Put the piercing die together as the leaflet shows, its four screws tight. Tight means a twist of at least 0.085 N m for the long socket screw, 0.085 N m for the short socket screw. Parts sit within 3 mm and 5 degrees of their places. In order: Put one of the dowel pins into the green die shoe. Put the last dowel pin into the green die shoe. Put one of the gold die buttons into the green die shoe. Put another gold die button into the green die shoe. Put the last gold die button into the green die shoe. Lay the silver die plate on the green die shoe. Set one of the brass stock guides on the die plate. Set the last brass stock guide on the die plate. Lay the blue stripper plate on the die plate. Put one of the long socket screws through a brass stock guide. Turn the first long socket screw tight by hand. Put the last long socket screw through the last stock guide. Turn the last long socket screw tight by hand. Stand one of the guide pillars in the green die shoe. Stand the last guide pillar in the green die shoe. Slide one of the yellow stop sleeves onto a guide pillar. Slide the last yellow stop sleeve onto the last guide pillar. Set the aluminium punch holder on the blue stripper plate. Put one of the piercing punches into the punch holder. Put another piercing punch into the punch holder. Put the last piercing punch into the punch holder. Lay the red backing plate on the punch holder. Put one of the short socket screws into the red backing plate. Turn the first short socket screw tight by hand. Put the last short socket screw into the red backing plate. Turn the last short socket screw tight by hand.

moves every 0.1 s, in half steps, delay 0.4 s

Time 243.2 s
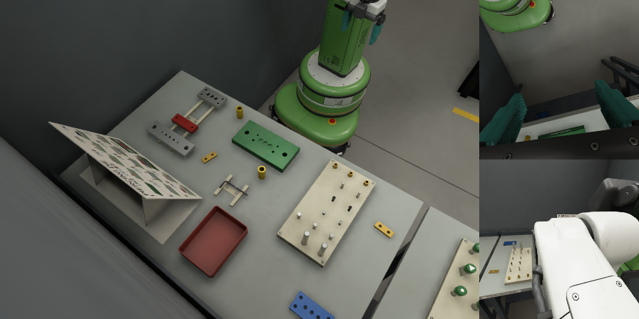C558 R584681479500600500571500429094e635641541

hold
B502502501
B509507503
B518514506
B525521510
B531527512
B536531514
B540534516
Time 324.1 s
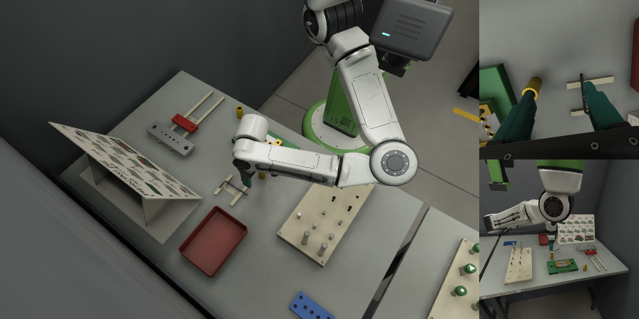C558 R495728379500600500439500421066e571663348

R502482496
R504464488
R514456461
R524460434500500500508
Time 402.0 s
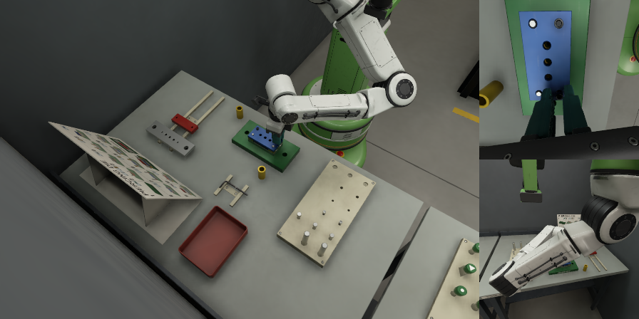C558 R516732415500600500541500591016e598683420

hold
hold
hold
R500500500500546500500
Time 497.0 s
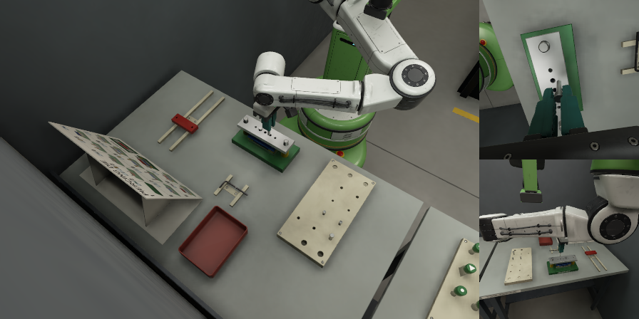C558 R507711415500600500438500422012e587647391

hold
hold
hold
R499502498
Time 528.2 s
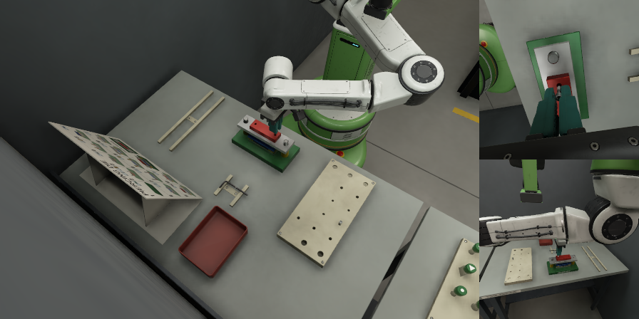C558 R513714413500600500438500421009e593648395

R500506500
R500506500
R500506500
R500508500
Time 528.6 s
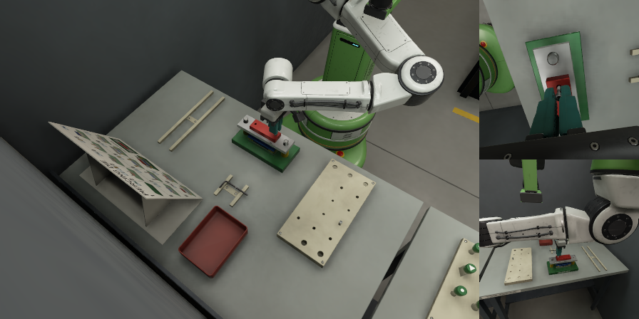C558 R513715413500600500438500421009e593648395

R500508500
R502508499
R502508499
R500508500
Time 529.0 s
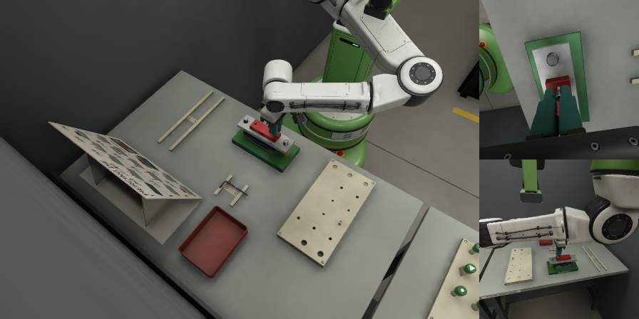C558 R513717413500600500438500421009e593649395

R500508500
R501508502
R501508502
hold
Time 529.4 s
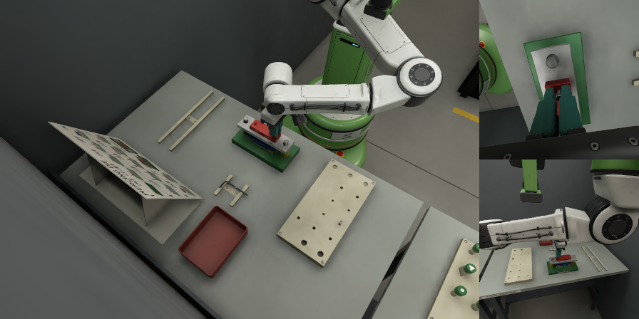C558 R513719413500600500438500421009e594650396

R500500500500500500500
hold
hold
hold
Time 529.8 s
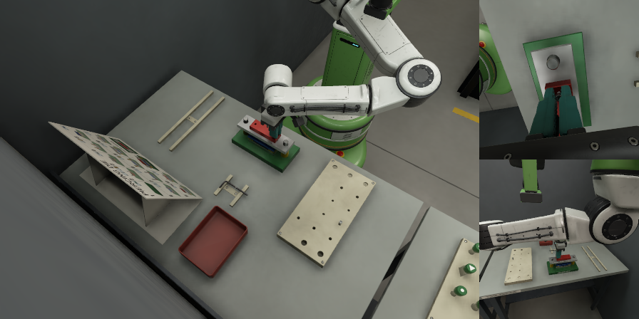C558 R513720413500600500438500421009e594651396

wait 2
R498500501500538500500
R498500501500578500500
R498500501500594500500
R500500500500594500500
R500500500500594500500e487468487
R500500500500594500500e495490496
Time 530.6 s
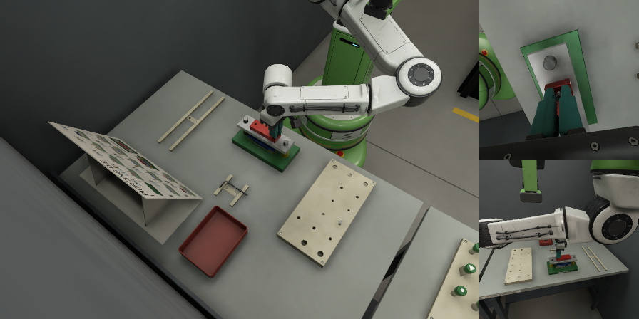C558 R513720413500600500424500434009e593650395

R498500501500594500500e502500499
R498500501500592500500e500504500
R498500501500594500500e502500499
R498500501501594502500e501502502
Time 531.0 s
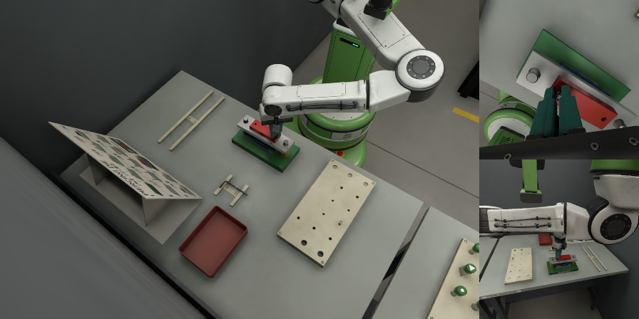C558 R513720413500600500400500499009e590641391

R498500501501594502500e500496500
R498500501500588500510e494488494
R498500501500556500507
hold
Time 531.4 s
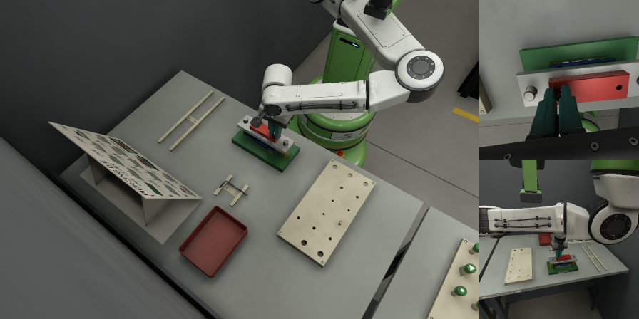C558 R513720413500600500423501563009e590641391

hold
R502498499500492500500
R502498499500454500500
R500500500500412500500
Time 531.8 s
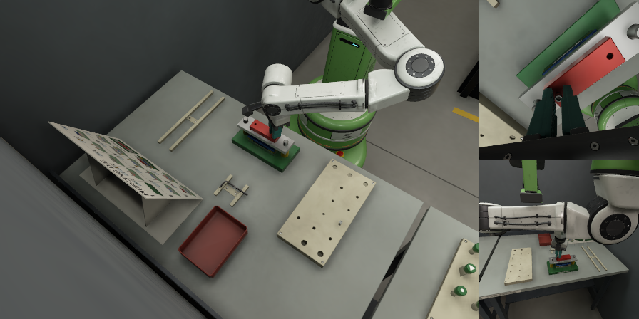C558 R513720413500600500463500593019e589639390

R498500501500392500500
R500498500500388500500
R500498500500388500500e517560529
R500500500500390500500
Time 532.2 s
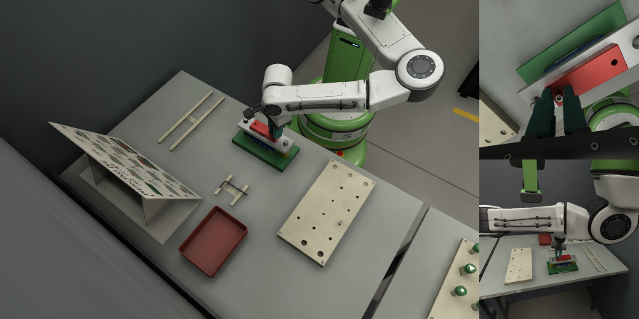C558 R513720413500600500443500582016e590640391

R500500500499390498500
R500500500499388498500
R501498502500388500500
R500498500498390501500
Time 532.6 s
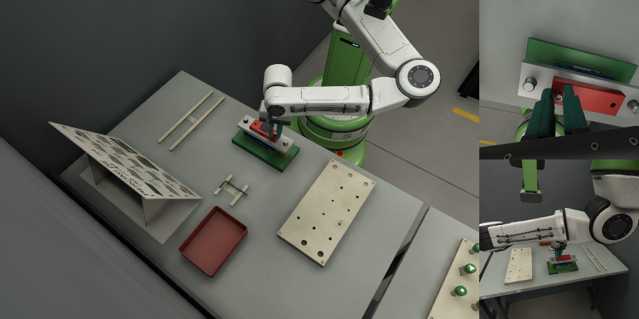C558 R513720413500600501401500514016e594652396

R500500500499390498500
R498500501499388498500e492536519
R500500500500388500500e498508504
R500498500500388500500e501496497
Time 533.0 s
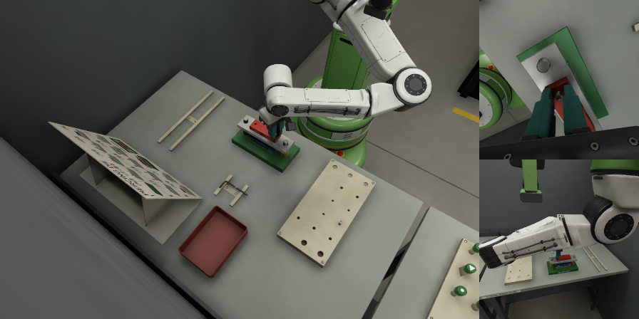C558 R513720413500600500423500436016e596665403

R500498500500388500500e498500501
R498500501500390500500e498504501
R501500502500390500500e499500498
R501498502500388500500e501496497
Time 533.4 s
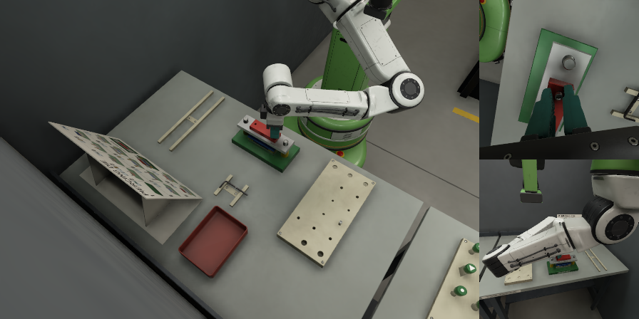C558 R513720413500600500495500400016e595672408

R500498500500388500500e499502503
R500500500500388500500e499506503
R500500500500388500500e500500500
R500498500500390500500e501496497
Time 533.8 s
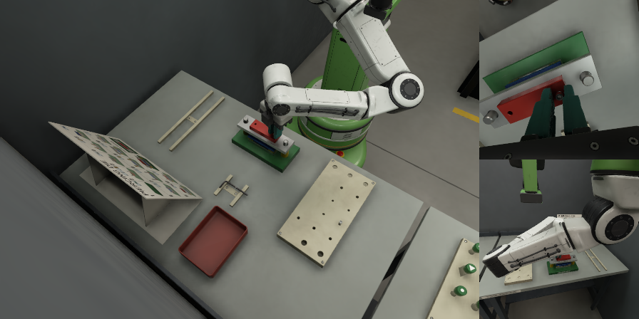C558 R513720413500600500570500428016e595672408

R500498500500390500500e501502502
R500500500500388500500e502498499
R500498500500388500500e501496497
R500498500500396500484e499516510
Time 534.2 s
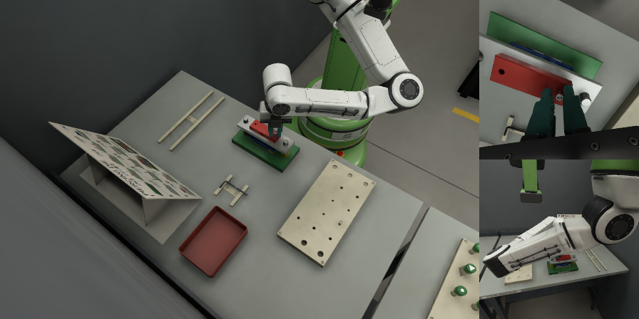C558 R513720413500600500599500513016e595672408

R500500500500432500500
R500500500500472500500
hold
hold
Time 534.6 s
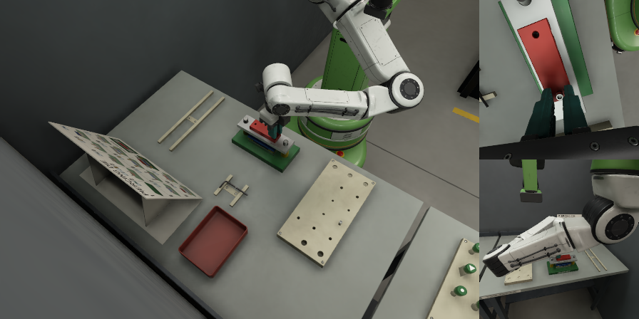C558 R513719413500600500566500575016e595672408

hold
hold
R500500500500546500500
R500500500500592500500e506444464
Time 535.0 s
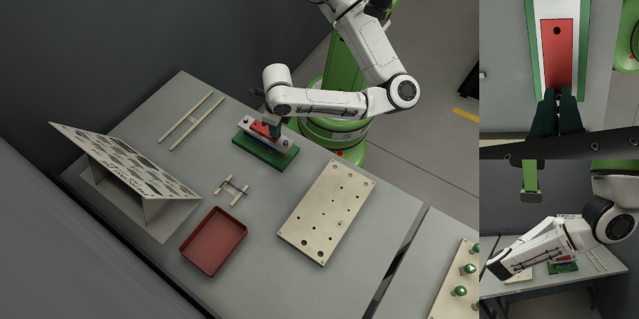C558 R513720413500600500548500587009e594676410

R500500500500610500500
R500500500500612500500
R500500500500612500500e496436463
R500500500500612500500
R500500500500612500500
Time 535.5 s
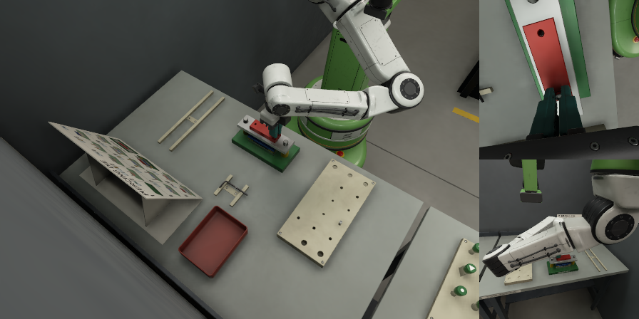C558 R513720413500600500574500567009e595670406

R500500500500612500500
R499500498500612500500e485440472
R497500499500612500500
R498500501500612500500
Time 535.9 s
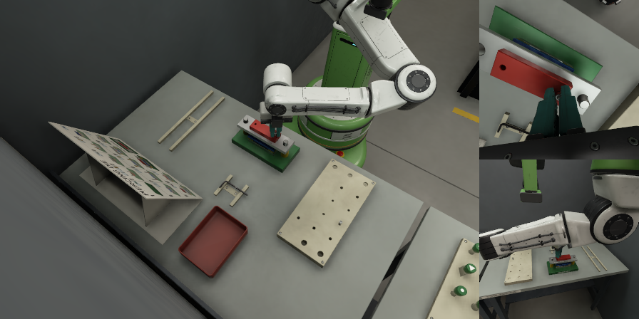C558 R513720413500600500600500491009e595657399

R498500501500612500500e489468486
R498500501501612502500e494482494
R498500501501612502500e503500501
R498500501500612500500e502502499
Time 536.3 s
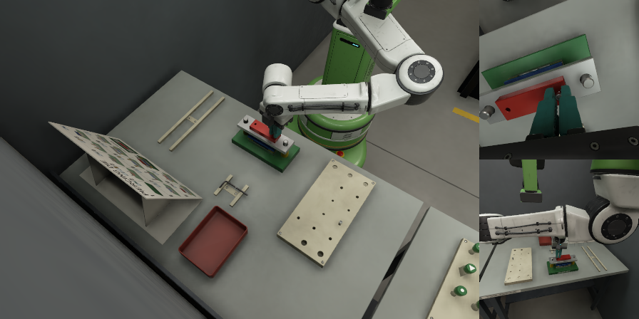C558 R513720413500600500560500420009e592645393

R498500501500612500500e500504500
R498500501500612500500e505506501
R498500501501610502500e501502502
R498500501501610502500e502506503
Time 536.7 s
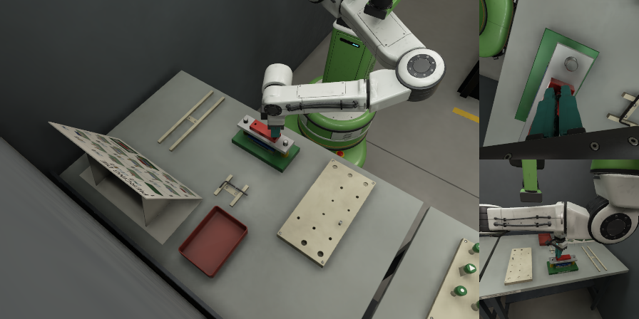C558 R513720413500600500481500402009e590640391

R498500501500612500500e500504500
R498500501500612500500e500504500
R499500503501612502500e500494500
R499500503501612502500e503496501
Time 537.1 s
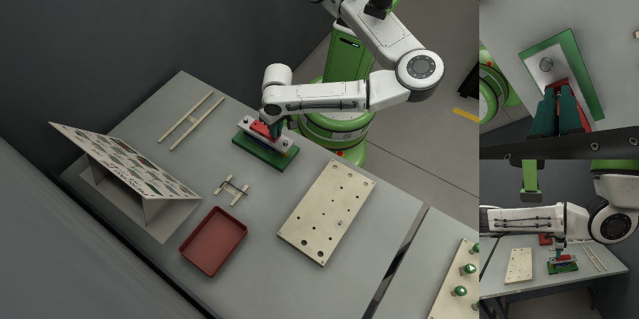C558 R513720413500600500410500456009e590640391

R498500501500612500500e501506502
R498500501500612500500e500502500
R500500500500604500510e499496498
R500500500500566500507
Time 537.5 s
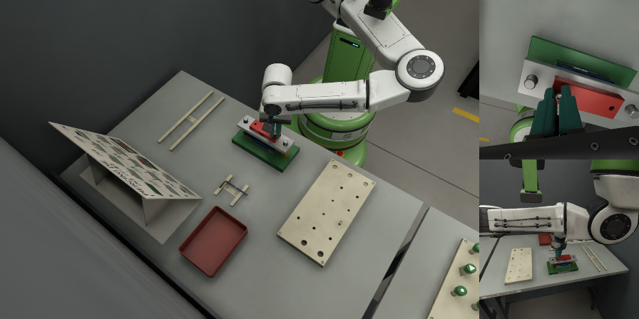C558 R513720413500600500404500527009e590640391

hold
R500500500500504500500
hold
hold
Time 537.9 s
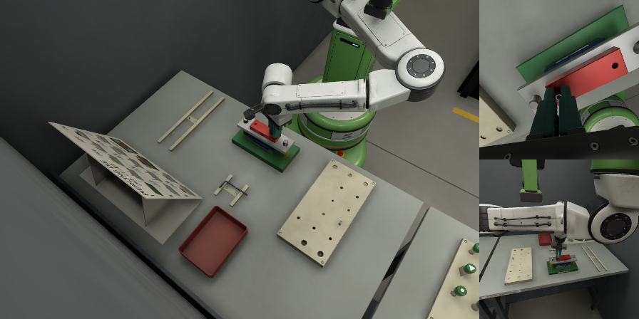C558 R513720413500600499453501588009e590640391

R500498500500492500500
R500498500500454500500
R501500502500412500500
R501500502500392500500e520560525
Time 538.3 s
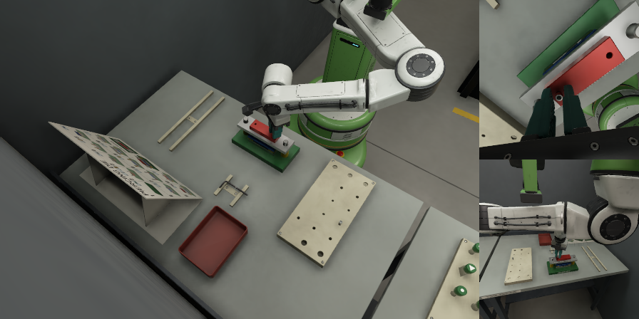C558 R513720413500600500463500593016e589639391

R500500500500388500500
R500500500500388500500
R498500501500390500500
R498498501500390500500
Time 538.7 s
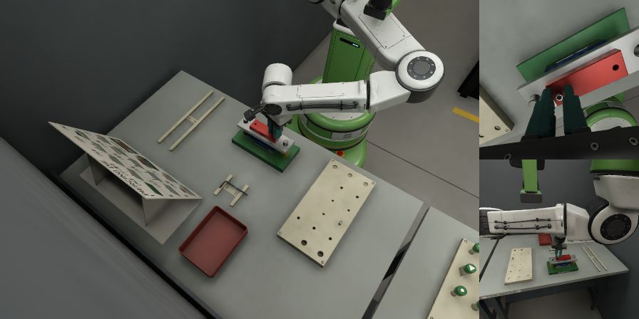C558 R513720413500600500427500569016e592647394

R500500500499388498500
R500500500499388498500
R500500500500390500500
R500500500498390501500e500546531
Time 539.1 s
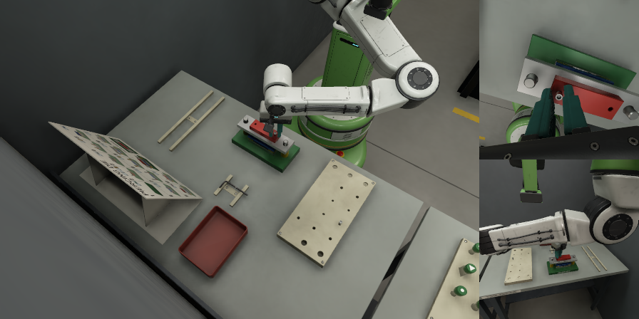C558 R513720413500600500400500493016e595659400

R500500500499388498500e498526515
R500500500499388498500e498508504
R501500502500388500500e499498498
R501500502500390500500e501496497
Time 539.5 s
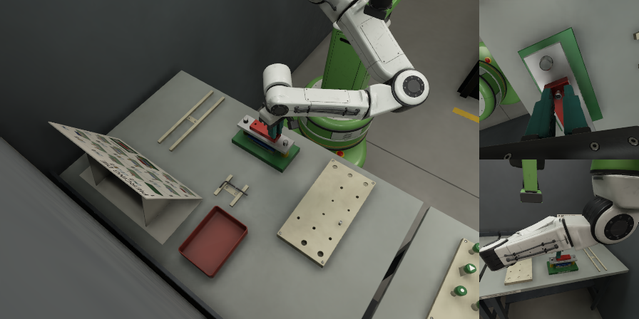C558 R513720413500600500437500422016e595671407

R500498500500390500500e500502500
R500498500500388500500e498504501
R498500501500388500500e500500500
R500500500500388500500e499496498
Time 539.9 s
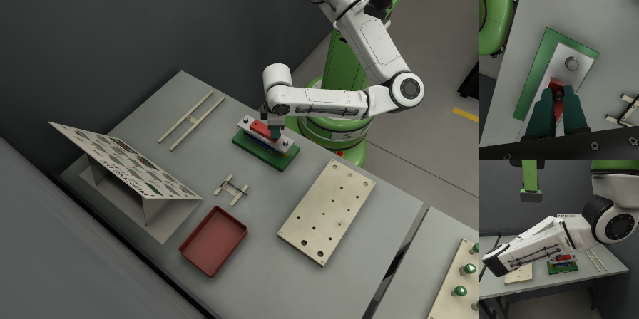C558 R513720413500600500505500400016e595672407

R500500500500388500500e501502502
R500500500500388500500e499504503
R500498500500388500500e500500500
R500500500500390500500e501496497
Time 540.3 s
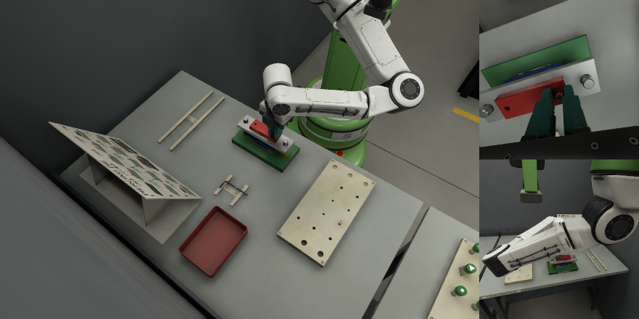C558 R513720413500600500583500444016e595672407

R500500500500390500500e501502502
R500500500500388500500e500506504
R500498500500394500484
R501498502500432500500e499526517
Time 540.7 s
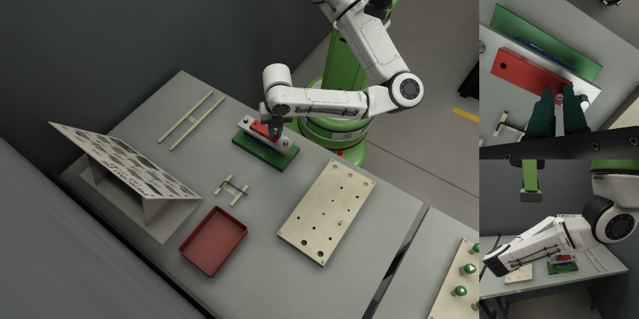C558 R513720413500600500599500514016e595672408

R499500503498474501500
R500500500
R500500500500498500500
hold
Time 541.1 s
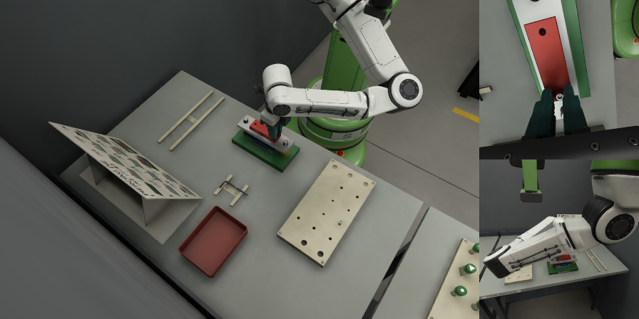C558 R513720413500600500558500581016e595675409

hold
hold
hold
R500500500500548500500
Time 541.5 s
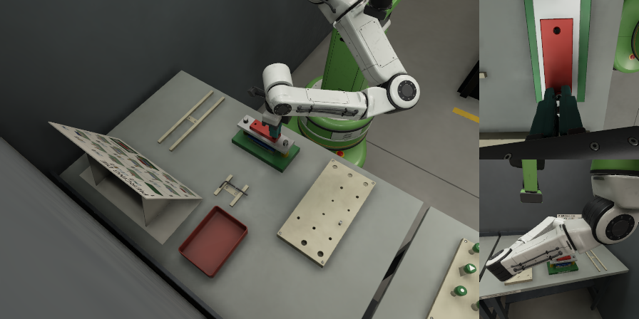C558 R513720413500600500548500588009e595676410

R500500500500594500500
R500500500500610500500e503434458
R500500500500612500500
R500500500500612500500
R500500500500612500500e490436464
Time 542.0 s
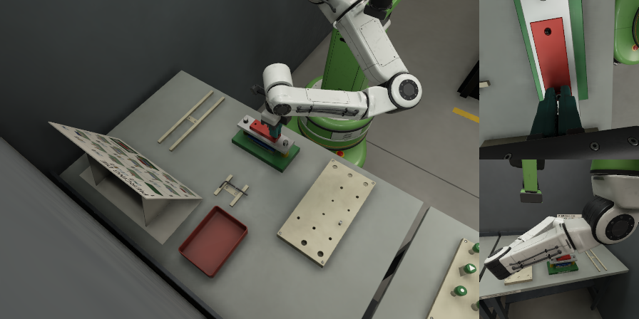C558 R513720413500600500567500574008e595674409

R500500500500612500500
R500500500500612500500
R500500500500610500500
R500500500500610500500e482442474
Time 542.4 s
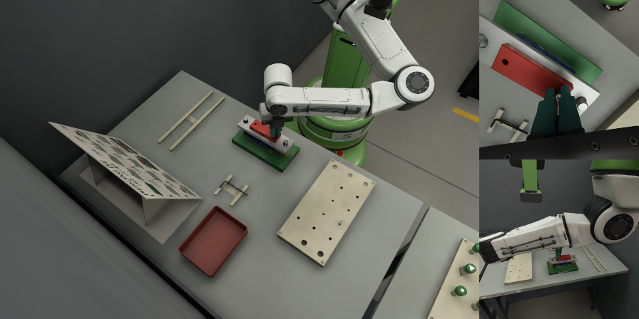C558 R513720413500600500600500501008e595661401

R498500501500612500500
R498500501498612501500e486464485
R498500501498612501500e496484493
R500500500500612500500e501504502
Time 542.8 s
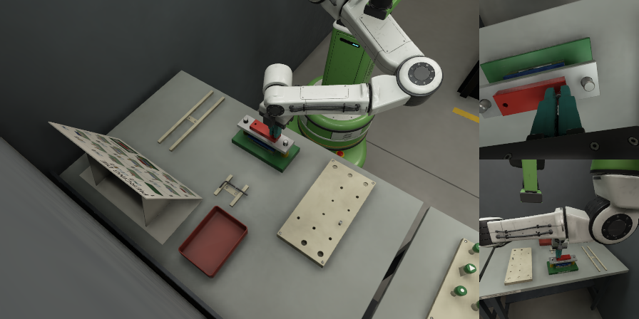C558 R513720413500600500568500427008e593649395

R498500501500612500500e503504501
R498500501500612500500e503504501
R498500501500612500500e501506502
R498500501500612500500e499498498
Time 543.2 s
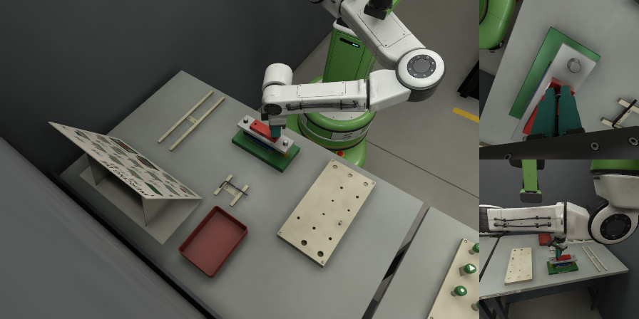C558 R513720413500600500492500400008e590640391

R498500501501612502500e500496500
R498500501502612499500e498496497
R498500501500612500500e503504501
R498500501501612502500e504502502
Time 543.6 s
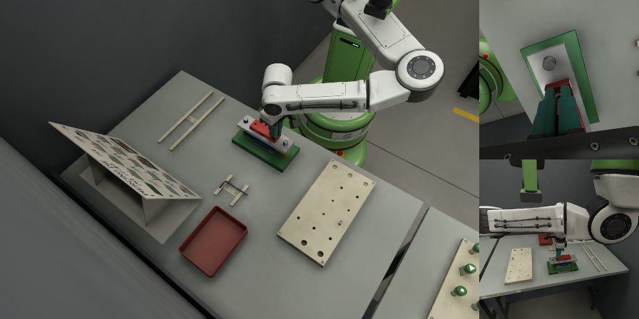C558 R513720413500600499415500447008e590641391

R500500500501612502500e504500502
R500500500500612500500e501504502
R500500500500610500500e500500500
R500500500500604500510e499496498
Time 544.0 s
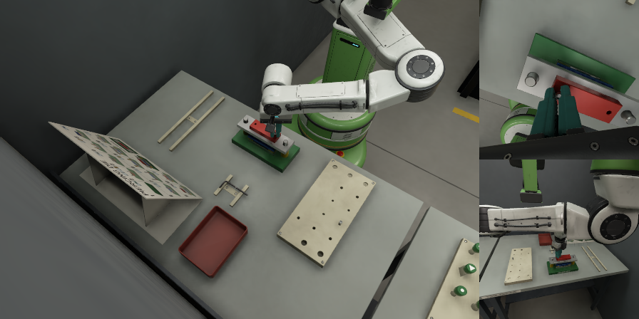C558 R513720413500600500404500527008e590640391

R500500500500566500508
R500500500500524500500
hold
R500500500500492500500
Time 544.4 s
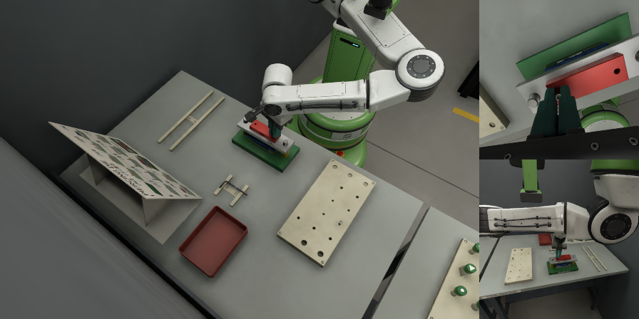C558 R513720413500600500445500584008e590640391

R500500500500454500500
R500500500500412500500
R501500502500392500500
R501498502500390500500e516560527
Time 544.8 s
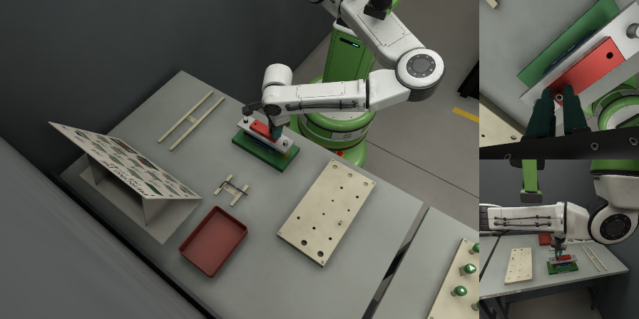C558 R513720413500600500463500593016e590639391

R500498500500388500500
R498500501500388500500
R500500500499388498500
R500500500499390498500
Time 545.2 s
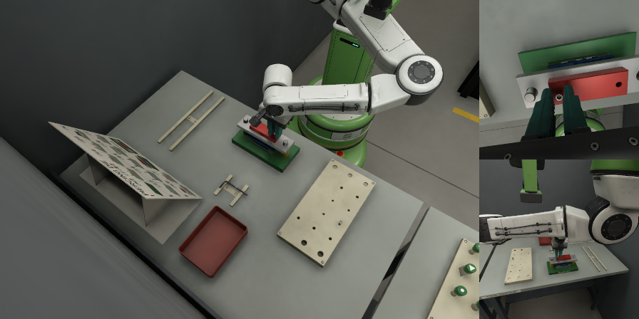C558 R513720413500600500415500553016e592647394

R500500500500390500500
R500500500500388500500
R500500500499388498500e497548530
R498500501499390498500e498528515
